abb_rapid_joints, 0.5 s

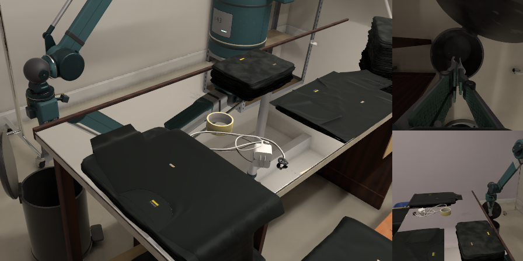R joints -4 82 135 0 90 5, 1102 83 534, 0 0 -100, 0 -100 0, 2. Torso joints 187. Camera 1619 1313 1471, -60 -58 -55, -72 69 7
MoveAbsJ [-4.5,81.7,134.6,-0.1,90.2,4.6], vmax, fine, tool0;
g_MoveTo 2.2;
Set_torso [187.4];

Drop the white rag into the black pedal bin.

MoveAbsJ [-4.5,81.8,134.7,-0.1,90.1,4.6], vmax, fine, tool0;
g_MoveTo 0.0;
